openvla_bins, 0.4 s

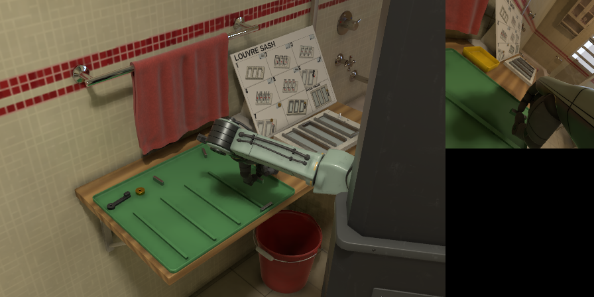R 98 85 1286, 9 78 61, 70 -49 52, 0, tips 23 45 128, 25 67 131, 8 53 81, -14 49 72. Base. Camera 832, 0 -84 -55

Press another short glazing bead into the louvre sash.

171 101 156 122 87 92 0 128 128 128 128 128 128 128 128 126 128 128 126 128 128 128
